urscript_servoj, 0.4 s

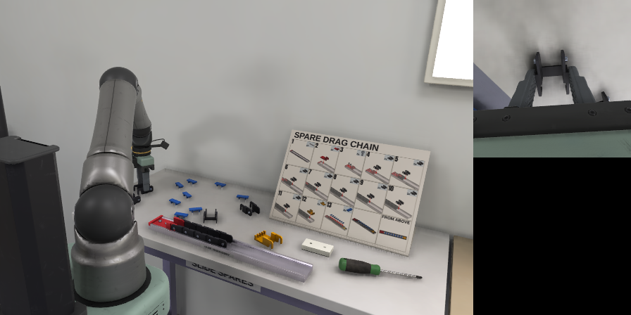R joints -37 52 -3 75 3 53 61, 558 364 25, 0 0 -100, -46 -89 0, 42. Torso joints 531. Base. Camera -469 -567 603, 83 45 -32, 48 -88 2
servoj([-0.6471, 0.9113, -0.0577, 1.3049, 0.0588, 0.9307, 1.0566])
rq_move(157)
set_torso([0.531])
set_base([0.000, 0.000, 0.0000])

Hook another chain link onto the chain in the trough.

servoj([-0.6372, 0.8572, -0.0589, 1.3498, 0.0573, 0.9395, 1.0448])
rq_move(180)
set_base([0.000, 0.000, 0.0004])
